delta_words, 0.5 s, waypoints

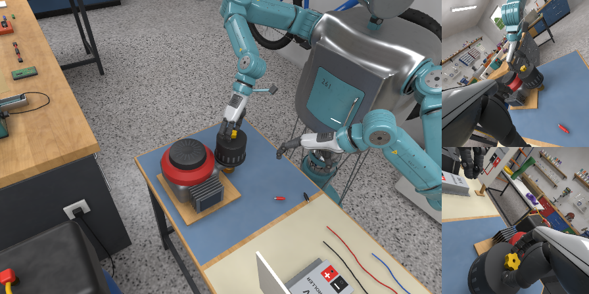R 65 639 675, 0 100 1, -57 1 -82, 42, tips 15 18 124, 21 76 126, 4 76 125. L 257 593 515, -10 99 3, 94 11 -32, 96, tips 15 21 118, 21 -115 119, 4 -116 120. Base. Camera 846, 3 72 69, 100 -4 0

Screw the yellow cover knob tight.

R left 1 ccw 44t500500500i500500500m500500500 L near 1 tipaway 0t500499500i500500499m500500500 B500500500
